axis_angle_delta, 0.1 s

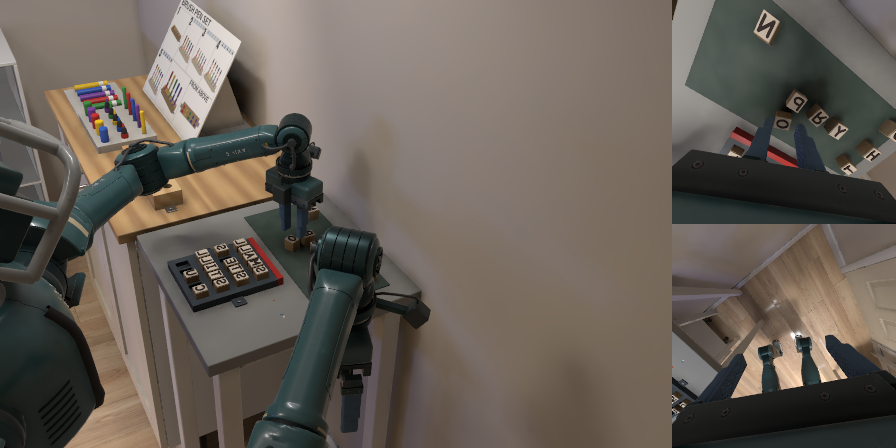R 478 -65 169, 0 0 -100, 0 -100 0, 110. L 466 467 52, -1 -1 -100, 68 -73 0, 31. Base. Camera 359 -667 837, 14 82 -56, 99 -14 3

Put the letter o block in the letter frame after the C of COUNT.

right position: 0.0 0.0 0.0
left position: 0.0 0.1 -0.4; rotation: 0.70 -0.44 -0.56 0.4
base: 0.0 0.0 0.0
